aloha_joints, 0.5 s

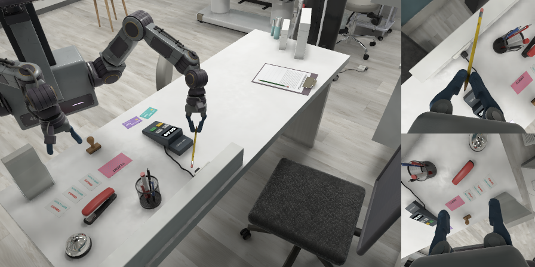R joints 155 -5 46 87 38 -66 9, 367 -19 316, 0 0 -100, 0 -100 0, 72. L joints 153 24 -31 93 -27 -41 -54, 433 402 231, 34 -26 -90, -58 -81 1, 5. Torso joints 480. Base. Camera 1182 27 962, -66 34 -67, 50 87 -4
[2.663, 0.420, -0.534, 1.619, -0.473, -0.723, -0.938, 0.06, 2.697, -0.096, 0.807, 1.524, 0.666, -1.154, 0.155, 1.00, 0.480, 0.000, 0.000, 0.000]

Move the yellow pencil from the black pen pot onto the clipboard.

[2.644, 0.439, -0.549, 1.549, -0.458, -0.764, -0.922, 0.00, 2.697, -0.097, 0.806, 1.523, 0.666, -1.155, 0.155, 1.00, 0.480, 0.000, 0.000, 0.000]
